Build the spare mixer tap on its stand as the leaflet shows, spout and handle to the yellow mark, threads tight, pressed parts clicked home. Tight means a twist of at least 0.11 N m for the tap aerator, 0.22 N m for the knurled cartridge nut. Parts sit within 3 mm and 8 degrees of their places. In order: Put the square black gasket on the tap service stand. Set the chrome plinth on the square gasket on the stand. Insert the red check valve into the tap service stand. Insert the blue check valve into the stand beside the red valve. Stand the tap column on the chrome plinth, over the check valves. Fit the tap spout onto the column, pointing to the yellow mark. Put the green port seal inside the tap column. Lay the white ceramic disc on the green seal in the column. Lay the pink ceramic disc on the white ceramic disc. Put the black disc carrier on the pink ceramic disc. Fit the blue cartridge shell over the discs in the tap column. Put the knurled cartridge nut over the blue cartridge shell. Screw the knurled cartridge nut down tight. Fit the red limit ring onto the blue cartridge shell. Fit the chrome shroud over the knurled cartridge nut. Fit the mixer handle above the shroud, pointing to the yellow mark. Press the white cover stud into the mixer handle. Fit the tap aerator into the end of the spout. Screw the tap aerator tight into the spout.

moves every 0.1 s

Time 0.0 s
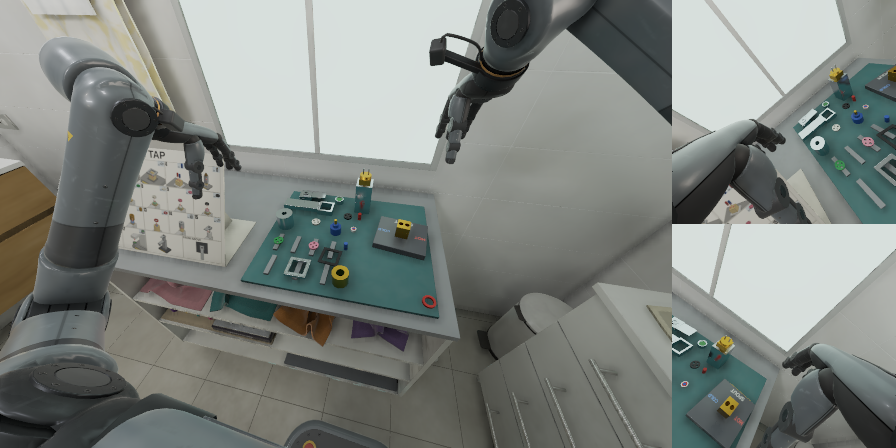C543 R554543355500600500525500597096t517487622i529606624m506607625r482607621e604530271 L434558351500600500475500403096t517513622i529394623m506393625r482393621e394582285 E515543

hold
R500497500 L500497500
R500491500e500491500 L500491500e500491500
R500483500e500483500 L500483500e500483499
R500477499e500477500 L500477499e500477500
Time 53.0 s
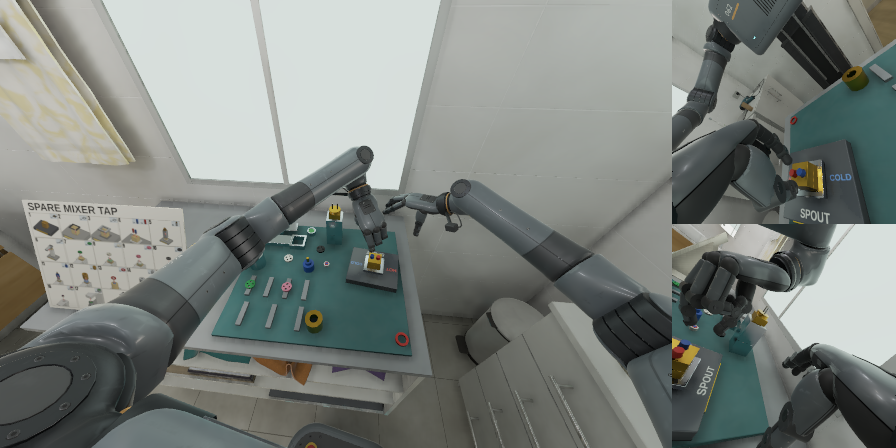C543 R552618381474594520426467559096t517487622i529606623m506607625r482607621e600569273 L522614358523597498464510593010t517472623i525435625m506456573r487459566e449573316 E515543

L476477527499469506500e469492502
L475477528498468506500
L475476528498468506500
L476477528497468506500
L476477529497467506500
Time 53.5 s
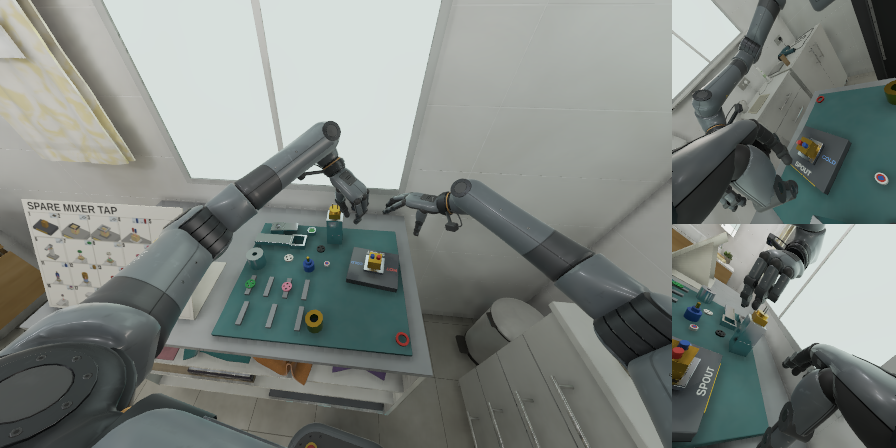C543 R552618381474594520426467559096t517487622i529606623m506607625r482607621e600569273 L509601373510599505417506556010t517472623i525435625m506456575r487459567e435568317 E515543

L476476529496468505500
L477479527496470504500
L482488521497477503500
L488496514498485502500
L495499507499492501500
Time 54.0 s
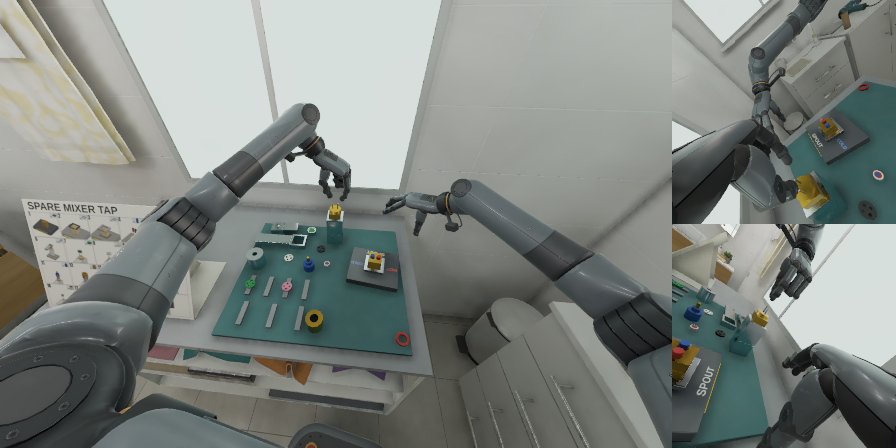C543 R552618381474594520426467559096t517487622i529606623m506607625r482607621e600569273 L498593385501600500401501511010t517472623i525435625m506456575r487459567e430564317 E515543

hold
hold
hold
hold
Lt500504501i501494501m500500504
Lt500516503i502481503m500498521
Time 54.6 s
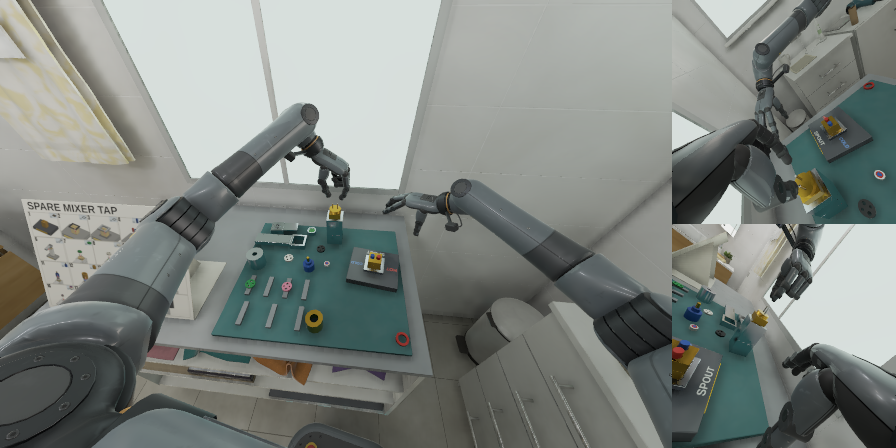C543 R552618381474594520426467559096t517487622i529606623m506607625r482607621e600569273 L498593386501600500400501509013t517474624i525432625m506456577r487459567e430564317 E515543

Lt500530501i503471501m500477541
Lt500534498i503466497m500445544
Lt500527496m500446529
Lt500515497i501487497m500458509
Lm500481500
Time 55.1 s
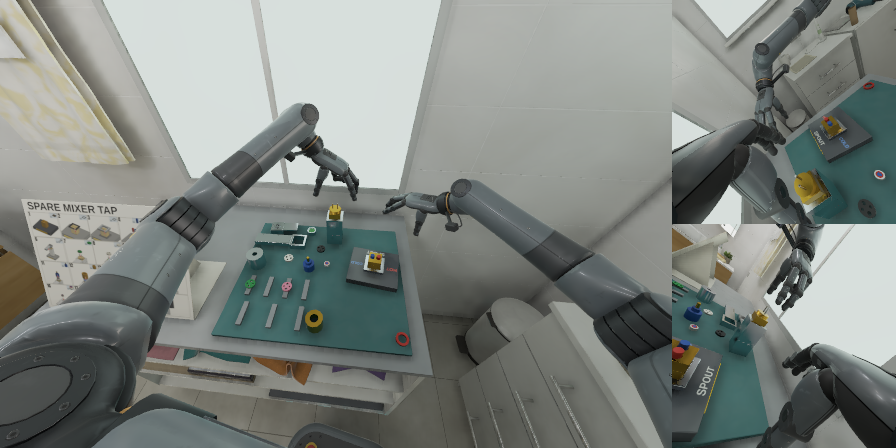C543 R552618381474594520426467559096t517487622i529606623m506607625r482607621e600569273 L498593386501600500400501509096t517512622i529394623m506399625r487459567e430564317 E515543

hold
L500501500t500498501i499507502m500503500
L500506500t500492502i499513502m500511500
L499512500t500489502i499514501m500512500
L499520500499500501500t500487501i499506500m500510500
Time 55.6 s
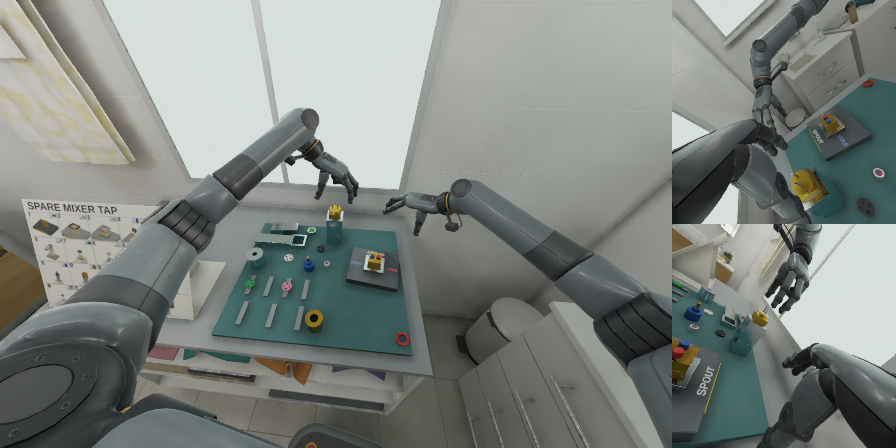C543 R552618381474594520426467559096t517487622i529606623m506607625r482607621e600569273 L497596386501600500400501509082t517505624i528408625m506405625r487459567e430565317 E515543

L500527500i500502499m500505500
L500530500t500503500i500499500m500501500
L500530499t500501500i500504500m500503500r500500498e498509496
L500526499t500500499i500501500m500501500r500501500
L499522500t500499499i500501500
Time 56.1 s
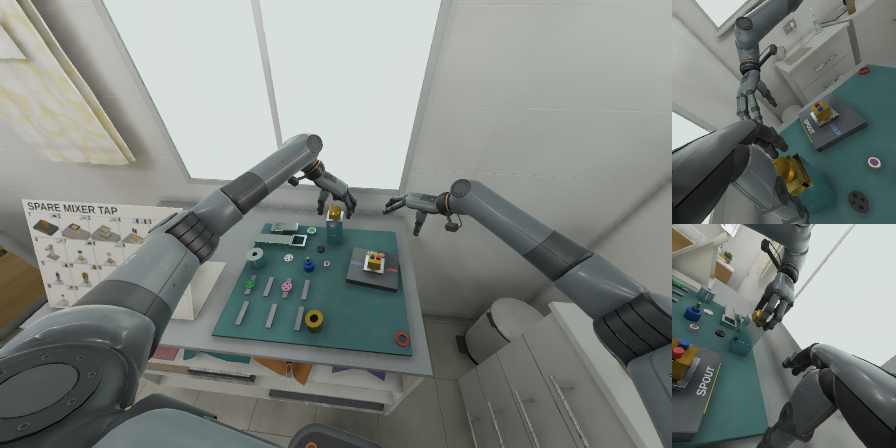C543 R552618381474594520426467559096t517487622i529606623m506607625r482607621e600569273 L497612386500600499400500509073t517499625i528410625m506409625r487460566e430570315 E515543

L499517500500499500500t500501499r500500501
L501511500t500498499
L501505500t500498500i500502500m500501500
Lt500493501i500504500m500504500r500500498
Lt499500500i500499500m500500499r500500501
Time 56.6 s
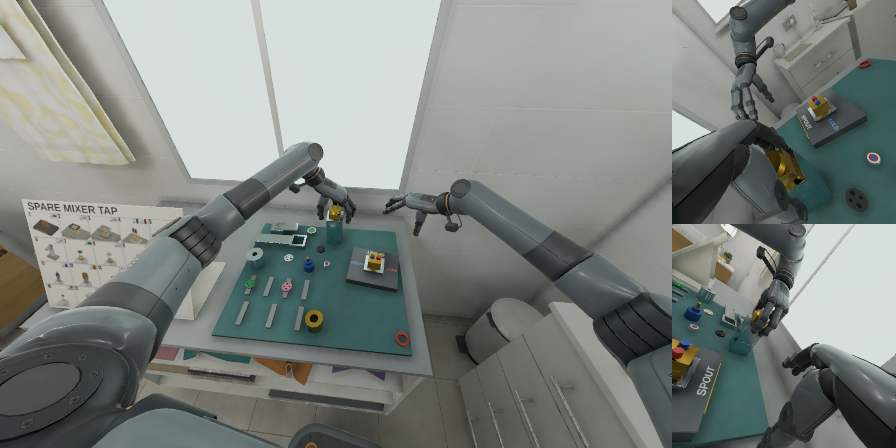C543 R552618381474594520426467559096t517487622i529606623m506607625r482607621e600569273 L497616386500600499400500508069t517497624i527411625m506411625r487460566e431572315 E515543

Lt500499500i500498500m500499500r500500501
Lt500501499i500498500r500500501
hold
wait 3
Lt500494500i500504500m500505500
hold
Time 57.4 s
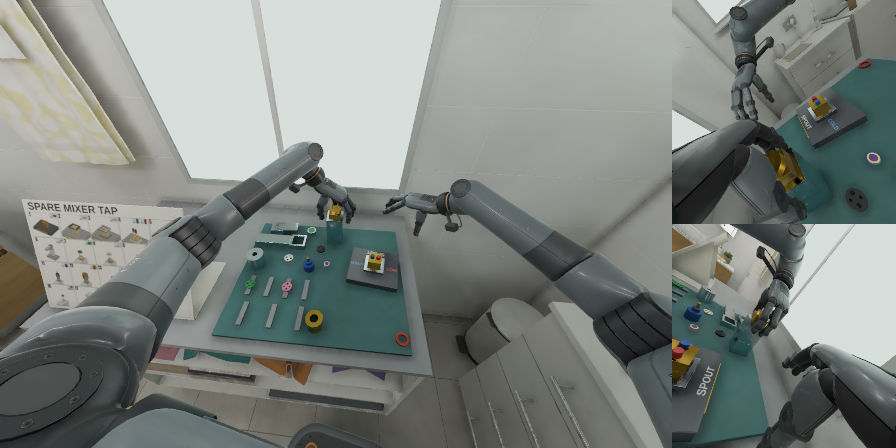C543 R552618381474594520426467559096t517487622i529606623m506607625r482607621e600569273 L497616386500600499400500508067t517495623i527411625m506411625r487460567e431572314 E515543

Lt500494500i500504500m500505500
Lt500495500i500504500m500505500
Lt500495500i500504500m500505500
Li500505500m500505500
Lt500496500i500505500m500505500
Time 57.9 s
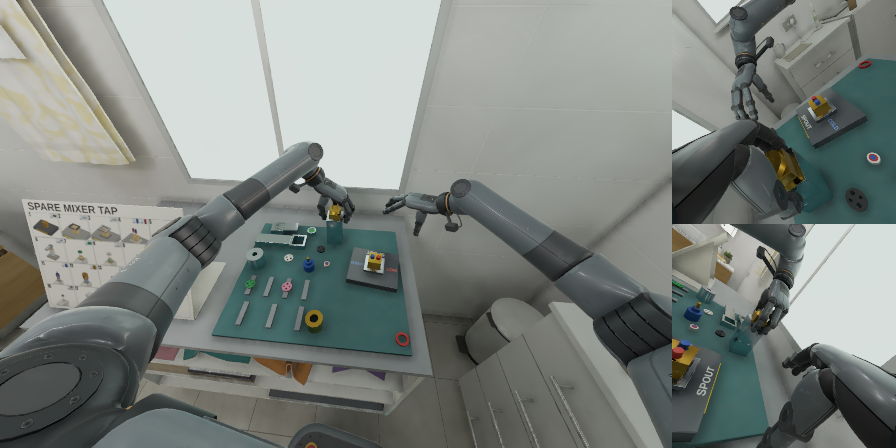C543 R552618381474594520426467559096t517487622i529606623m506607625r482607621e600569273 L497616386500600499400500508053t517487623i527417625m506419625r487460567e431572314 E515543

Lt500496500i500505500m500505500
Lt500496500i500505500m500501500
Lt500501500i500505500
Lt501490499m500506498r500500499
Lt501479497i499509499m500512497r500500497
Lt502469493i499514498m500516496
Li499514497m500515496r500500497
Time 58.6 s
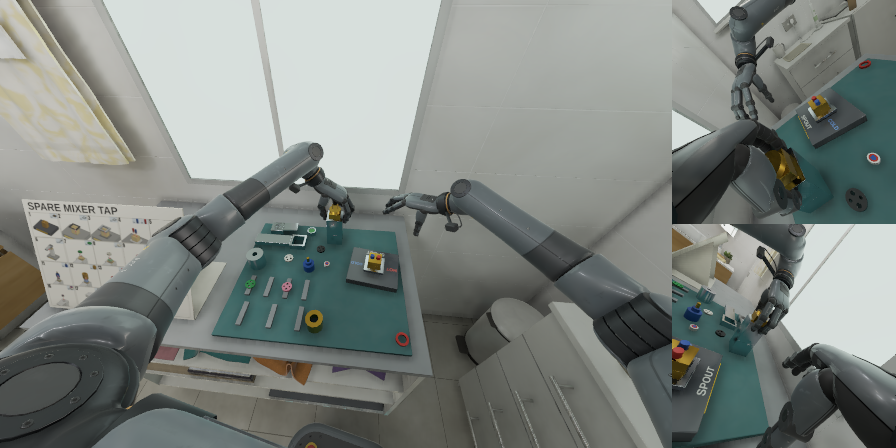C543 R552618381474594520426467559096t517487622i529606623m506607625r482607621e600569273 L497616386500600499400500508046t516484623i526421625m506421624r487460564e431572314 E515543

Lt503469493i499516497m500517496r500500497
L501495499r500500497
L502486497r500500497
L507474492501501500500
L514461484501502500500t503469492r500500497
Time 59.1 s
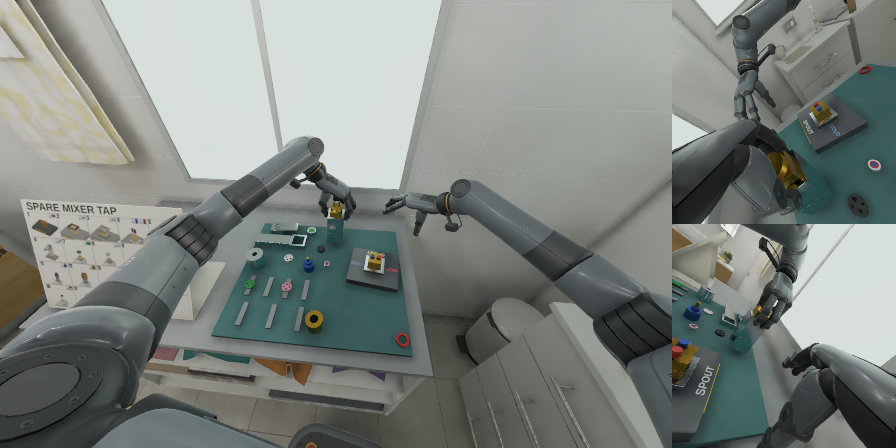C543 R552618381474595520426467559096t517487622i529606623m506607625r482607621e600569272 L499610383499600500400499509046t516484624i526422625m506422625r487460560e429571314 E515543

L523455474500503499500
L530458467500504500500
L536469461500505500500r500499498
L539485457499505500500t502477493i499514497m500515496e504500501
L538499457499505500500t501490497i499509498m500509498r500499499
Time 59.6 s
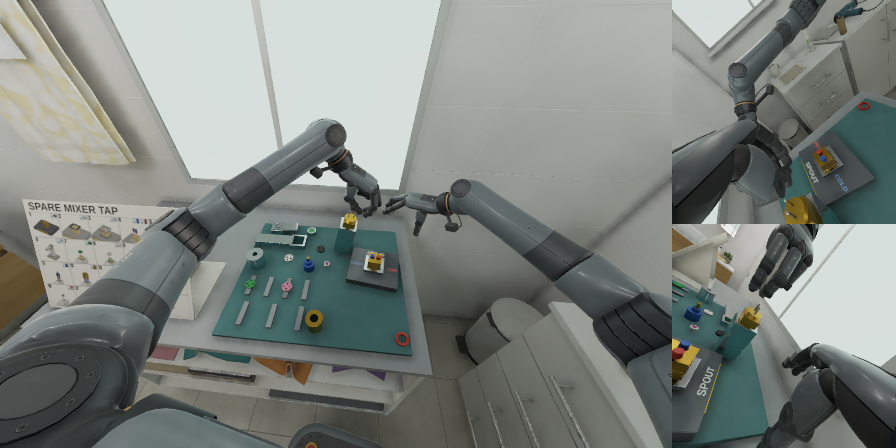C543 R552618381474594520426467559096t517487622i529606623m506607625r482607621e600569273 L515594367500600500401500516000t519454616i525438622m506439620r487459557e429569316 E515543

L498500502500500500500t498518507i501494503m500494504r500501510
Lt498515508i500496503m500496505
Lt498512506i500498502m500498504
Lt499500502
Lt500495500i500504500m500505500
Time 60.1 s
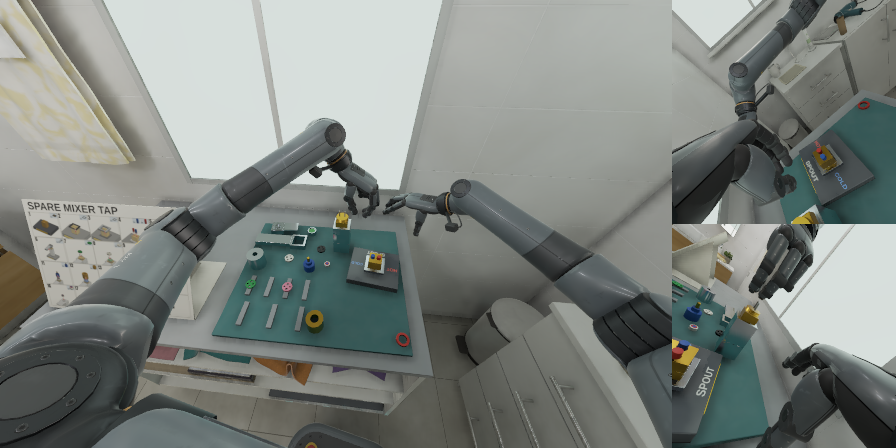C543 R552618381474594520426467559096t517487622i529606623m506607625r482607621e600569273 L515594367500600500401500516010t517466624i525438624m506440625r487460567e429569315 E515543

Lt500495500i500503500m500505500
Lt500506500i500497500m500495500
Lt500514500i501491500m500488500
Lt500519500i501485500m500484500
Lt500520500i502483500m500482500
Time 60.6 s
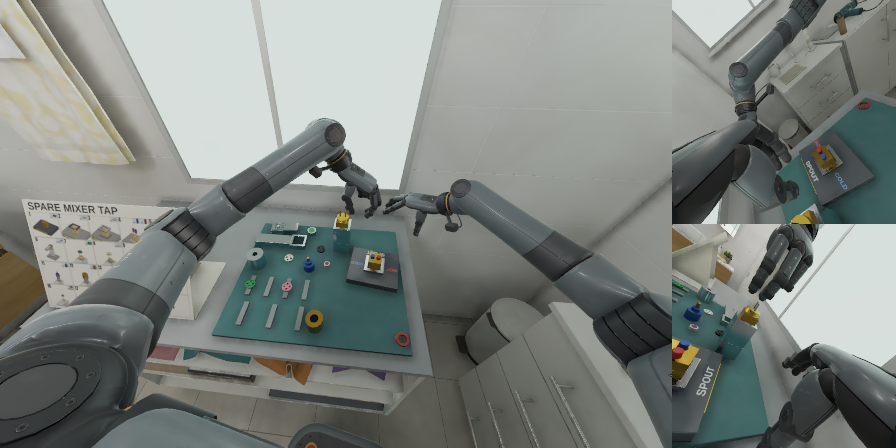C543 R552618381474594520426467559096t517487622i529606623m506607625r482607621e600569273 L515594367500600500401500516032t517477624i526428624m506429625r487460567e429569315 E515543

Lt500519500i502482500m500481500
Lt500517500i502484500m500482500
hold
hold
L500500500
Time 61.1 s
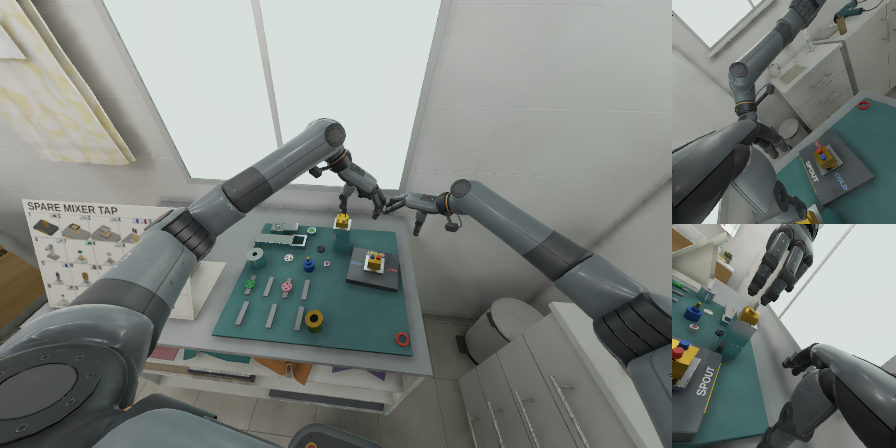C543 R552618381474594520426467559096t517487622i529606623m506607625r482607621e600569273 L515594367500600500401500516071t517497624i528410624m506409625r487460567e429569315 E515543

Lt500501500
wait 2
L494498505
L487496510500499500500
L480493516
L476493519
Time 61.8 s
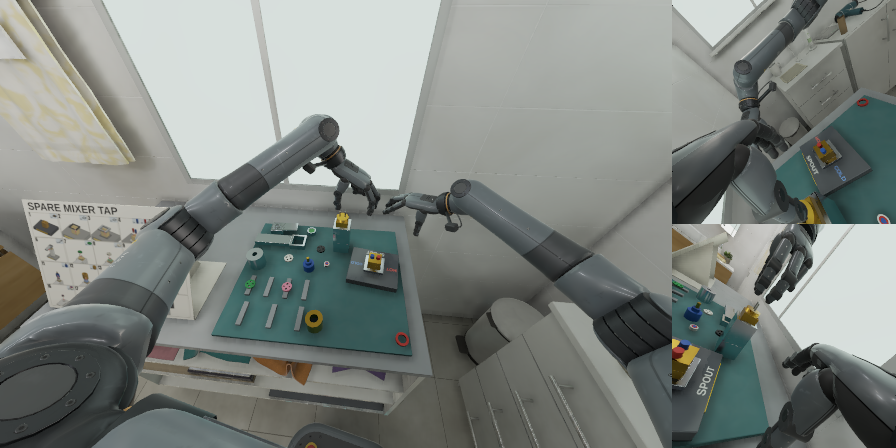C543 R552618381474594520426467559096t517487622i529606623m506607625r482607621e600569273 L510593371500600500401500515071t517497624i528410624m506409625r487460567e428567316 E515543

L480497516500499499500
L487503511
L493504505
hold
L500499500
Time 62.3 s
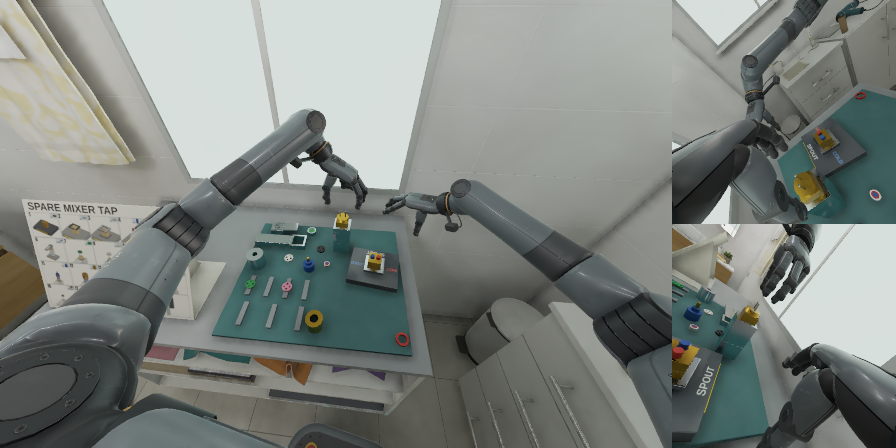C543 R552618381474594520426467559096t517487622i529606623m506607625r482607621e600569273 L503593376501600500401501514071t517497624i528410624m506409625r487460567e427567315 E515543

hold
hold
hold
hold
L500506499
L500513500
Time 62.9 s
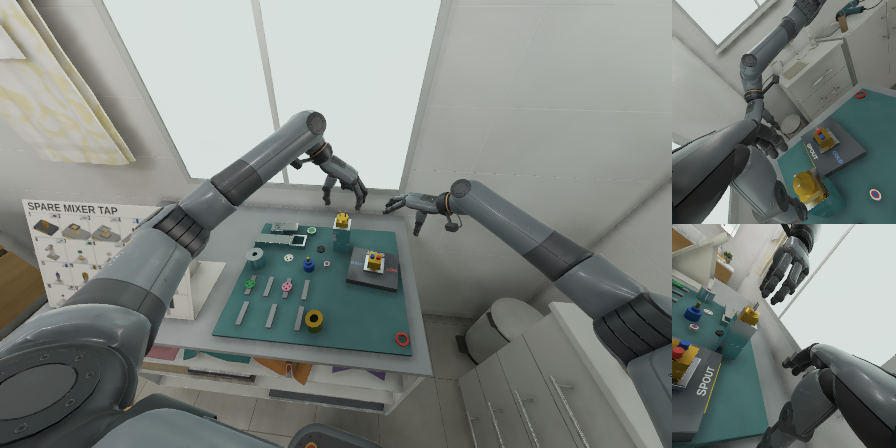C543 R552618381474594520426467559096t517487622i529606623m506607625r482607621e600569273 L503594376500600500401500514071t517497624i528410624m506409625r487460567e427567315 E515543

L500521500
L500527500500500501500
L500531500
L500530500
L500527499
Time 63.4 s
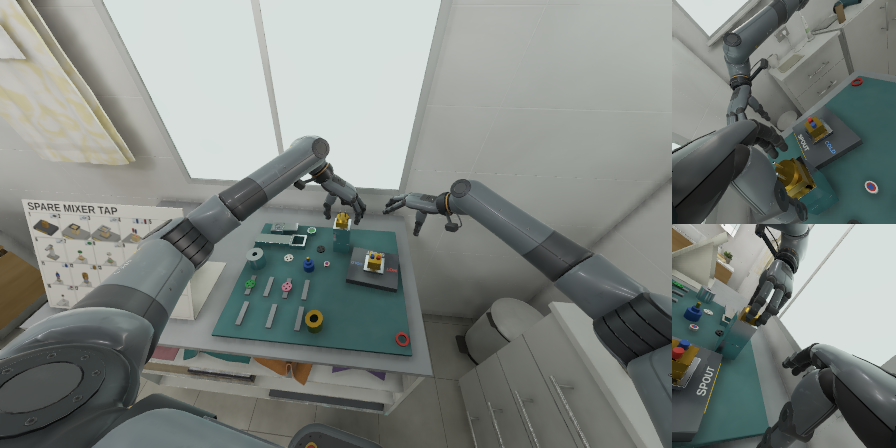C543 R552618381474594520426467559096t517487622i529606623m506607625r482607621e600569273 L503609376500600500401500514071t517497624i528410624m506409625r487460567e427573313 E515543

L500522500
L499517500
L500511500
L500506500
hold
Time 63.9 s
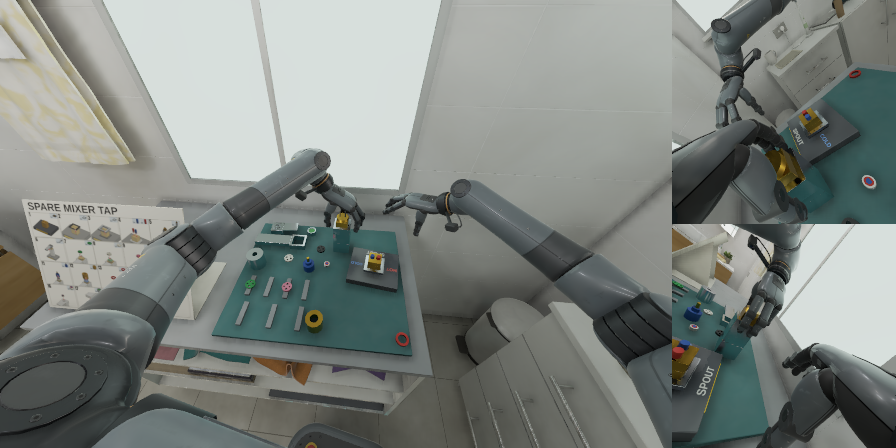C543 R552618381474594520426467559096t517487622i529606623m506607625r482607621e600569273 L503616376500600500401500514071t517497624i528410624m506409625r487460567e428576312 E515543

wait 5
Lt500495500i499506500m500505500
hold
Li499506500m500505500
Lt500496500i499506500m500505500
Lt500496500i499506500m500505500
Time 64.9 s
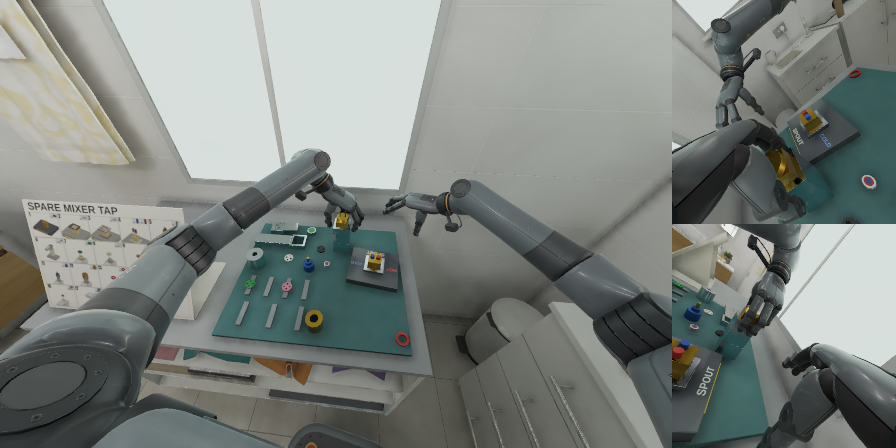C543 R552618381474594520426467559096t517487622i529606623m506607625r482607621e600569273 L503616376500600500401500514060t517493624i527417624m506415625r487460567e428576312 E515543

Lt500496500m500505500
Lt500496500i500505500m500505500
Lt500496500i500499500m500505500
Lt500496500i500499500m500505500
Lt500496500m500501500
